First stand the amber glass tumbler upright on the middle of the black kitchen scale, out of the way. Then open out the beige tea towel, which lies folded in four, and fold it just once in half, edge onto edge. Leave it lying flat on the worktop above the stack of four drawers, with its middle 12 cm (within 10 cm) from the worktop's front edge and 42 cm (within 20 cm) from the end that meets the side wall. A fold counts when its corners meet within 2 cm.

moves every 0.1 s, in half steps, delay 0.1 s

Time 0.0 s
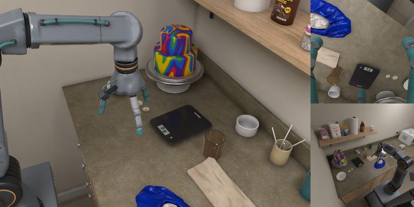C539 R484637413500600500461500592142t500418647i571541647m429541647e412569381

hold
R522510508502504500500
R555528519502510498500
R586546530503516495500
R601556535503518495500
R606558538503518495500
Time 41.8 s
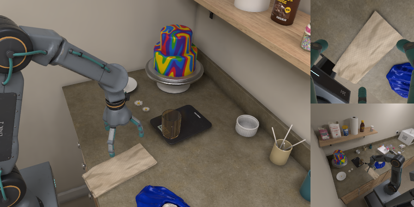C539 R477680435503600501572499430130t500427647i564537647m437537646e424574395

R602462569503466493500
R602470569503468493500
R601480567503470493500
R599488566503472493500
R597494566503472493500
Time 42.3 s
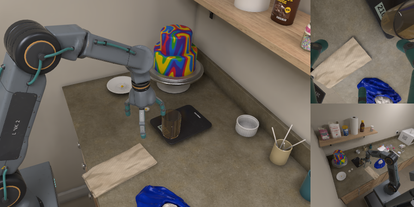C539 R498674450507600504586496449130t500427647i564537647m437537646e437582405

R599498566503472493500
R599500568503474493500
R581502555503478495500
R550500533
hold
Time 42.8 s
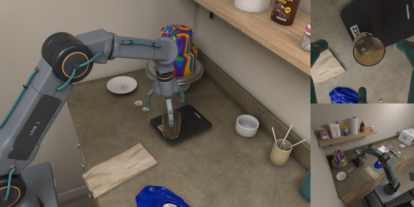C539 R518674463509599507594494465130t500427647i564537647m437537646e451594414

hold
R502498500
hold
R500498498
hold
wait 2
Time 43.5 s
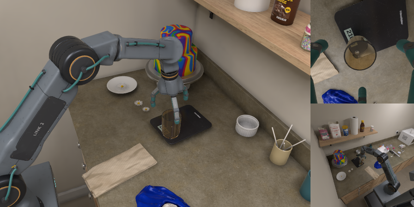C539 R519674464510599507594493467130t500427647i564537647m437537646e451594414

R497496496
hold
hold
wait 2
R505524497
R509550494
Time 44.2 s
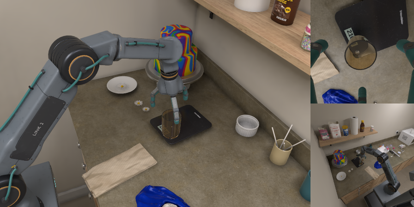C539 R519673464510599507594493467130t500427647i564537647m437537646e451594414

R511568494
R507570494
R504568497
R502562498
R500542498
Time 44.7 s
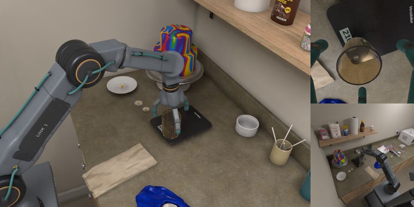C539 R521688463509599507594494467130t500427647i564537647m437537646e455598416

hold
hold
R500500498
hold
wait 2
Rt500504500i496498500m505497501
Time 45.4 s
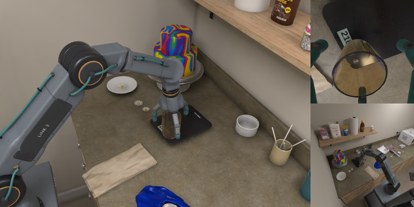C539 R521691463510599507594493467130t500427647i564537647m437537646e455599416

R498498498
Ri496498500m505497501
Rt500502500i496498500m504497500
Rt500502500i496498500m503498500
Rt500502500i496498500m503498500
Rt500503500i496498500m504498500
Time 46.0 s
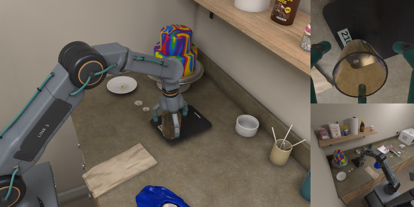C539 R521691463510599507594493467114t500433647i556532647m445532647e455599416

Rt500503500i496497500
R500498498t500504500i496497500m504498500
Rt500504500i496497500m504498500
Rt500504500i496498500m504498500
Rt500503500i496498500m504498500
Rt500503500i496498500m504498500
Rt500504500i496498500m504498500
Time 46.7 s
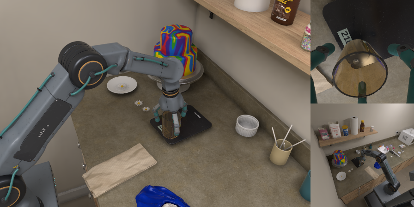C539 R521691463510599507594493467100t500439647i549528647m451529647e455599416

Rt500504500i496498500m504497500
Rt500504500i496497500m504497500
Rt500504500i496497500m504497500
Rt500504500i496497500m504498500
Rt500503500i495498500m504498500
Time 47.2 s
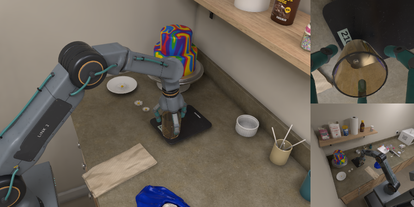C539 R521691463510599507594493467087t500445647i544525647m456525647e455599416

Rt500504500i495498500m504498500
Rt500504500i495498500m504498500
Rt500505500i496497500m504497500
Rt500505500i496497500m504497500
Rt500505500i496497500m504497500
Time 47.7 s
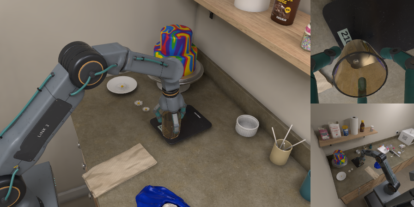C539 R521691463510599507594493467074t500451647i537522647m462522647e455599416

Rt500505500i496498500m505498500
Rt500500499i495498500m505498500
Rt500503499i496498499m504498499
Rt500508498i490494497m510494497
Rt500515498i484491495m516491495
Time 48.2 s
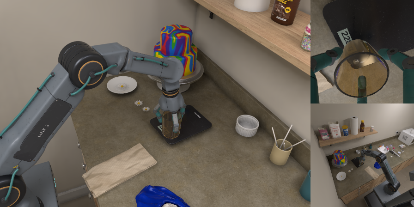C539 R521691463510599507594493467068t500454646i534520647m465520647e455599416

Rt500515498i483491495m518490495
Rm517490495
hold
hold
R505480505
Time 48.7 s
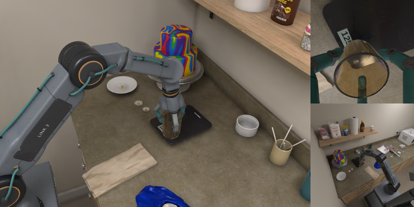C539 R521691463509599507594494467066t500455646i534519646m465520646e455599416

R511466512
R522464530
R532474547
R541488559
R543496563
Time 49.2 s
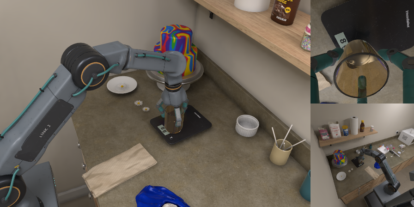C539 R525687469509599507594494467066t500455646i533519646m465520646e459605420

R544500565
R541504561
R530512545
R517520525
R508520511
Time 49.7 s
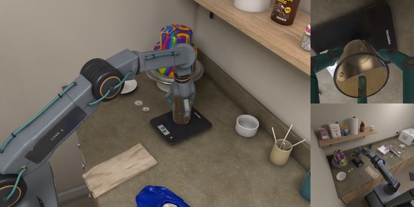C539 R533688481509599507594494467066t500455646i534519646m465520646e466621428

R502518502
R500510500
hold
hold
Rt500510499i488493497m513491497
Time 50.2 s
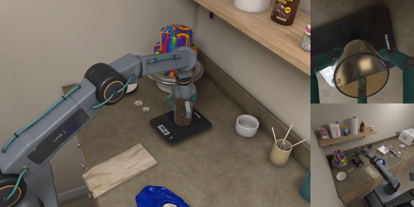C539 R534692482509599507594494467066t500455646i533519646m465520646e466623429

Rt500503499i496498499m504497499
Rt500499500i501501500m499501500
Rt500497500i503502500m498502500
Rt500495500i504502500m496503500
Rt500483500i518510500m484510500
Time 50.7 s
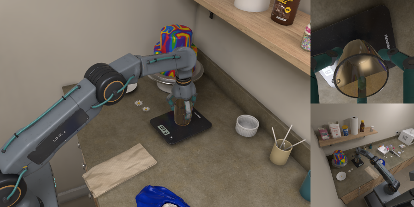C539 R534692482510599507594493467071t500453647i535520646m463521647e466623429

Rt500480500i523513500m477513499
Rm482511500
hold
Rm497501500
hold
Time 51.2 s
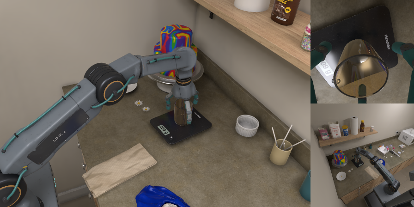C539 R534692482510599507594493467118t500433647i557533646m442534647e466623429

hold
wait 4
R493460493
R485422487
R472396471500498500500
R458398455498494500500
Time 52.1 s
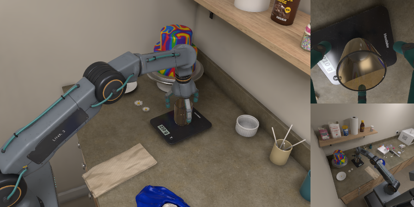C539 R533685481510599508594493467119t500432647i559534646m441534647e464617427

R439428433496488503500
R424460416496484503500
R413484403495480505500
R410498398495480505500
R407508396495480505500
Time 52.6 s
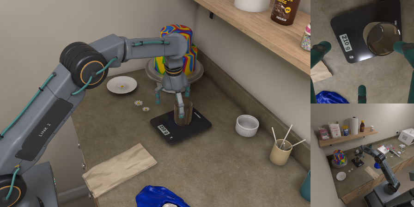C539 R519674466508600506597494476119t500432647i559534646m441534647e451594414

R410516398495480505500
R413526401495480505500
R417534405495482505500
R422542410495484505500
R427548411495486503500
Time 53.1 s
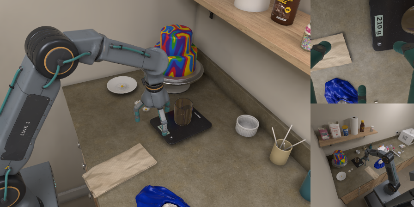C539 R501679446504600504599496490119t500432647i559534646m441534647e439581402

R428554415495486503500
R428556417496486503500
R428558417497486505500
R429558414497486505500
R430558416495486505500
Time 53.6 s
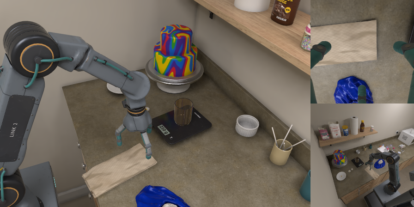C539 R486690429502600502600498501119t500432647i559534646m441534647e433577395

R433554420496486503500
R452538443496490503500
R473520469
hold
hold
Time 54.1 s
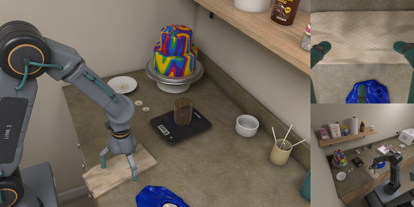C539 R476699416500600500600500508119t500432647i559534646m441534647e431576393

hold
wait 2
R502500500
hold
R502500500
hold
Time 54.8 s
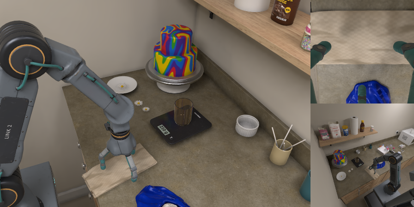C539 R476699416500600500600500508119t500432647i559534646m441534647e432576393

hold
Rt500521501i484491501m514492501
Rt500524502m516491502
Rt500517503i490494503m516491501
Rt500514502i493496503m514492499
Rt500514502i493496503m511494499
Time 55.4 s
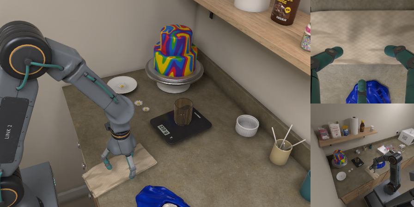C539 R476699416500600500600500508081t500455650i545526649m458524648e432576393

Rt500515501i490494502m507496499
Rt500516499i489494501
Rt500517498i489494500
Rt500518497i488493500
Rt500515497i489493499
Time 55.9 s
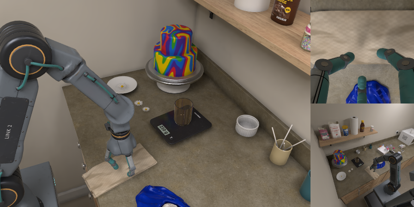C539 R476699416500600500600500508050t500478649i532518651m465520647e432576393

Ri489493499
Ri488493498
Ri488494498
Ri488494497
R500512500
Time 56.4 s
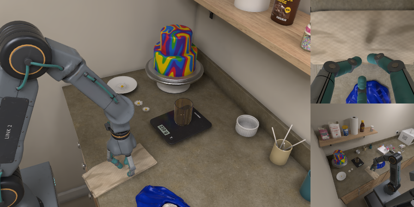C539 R476699416500600500600500508027t500490647i513508648m465520647e432576393

R500534500
R500542500
R500532498
R500514498
hold
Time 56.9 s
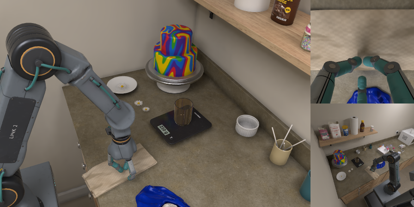C539 R476705416500600500600500508024t500490647i509505647m465520647e436578395

hold
R500508500
R500514500
R500514500
hold
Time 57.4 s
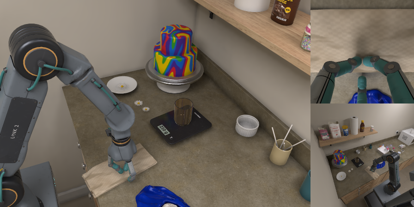C539 R476707417500600500600500508024t500490647i509505647m465520647e437579396

R509502504500506500500
R518500511500514500500
R526500515500518500500
R528500517500520500500
R528500517500520500500
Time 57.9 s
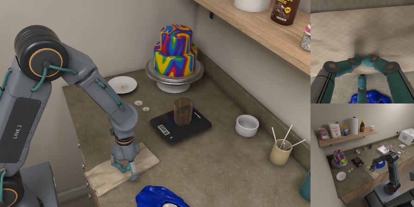C539 R479707419499600500600501500024t500490647i508505647m465520647e440580397

R530498516500522500500
R528498517500522500500
R528498517502520498500
R518500511502514498500
hold
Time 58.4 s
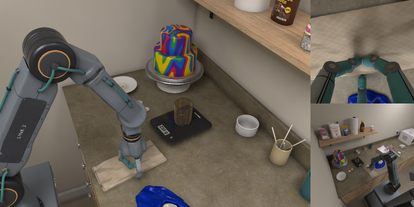C539 R485707422500600500599500485023t500490647i508505647m465520647e442582399

R504498501500504500500
R502498500
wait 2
R500500498
R500502498
R500502498500506500500
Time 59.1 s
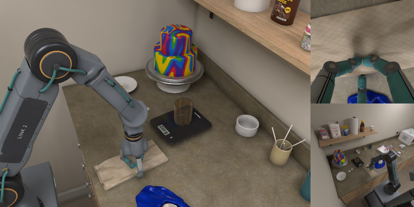C539 R485707422500600500599500484023t500490647i508505647m465520647e443583399

R498500500500512500500
R498500500500518500500
R496500501500520500500
R496500501500520500500
R496500501500518500500
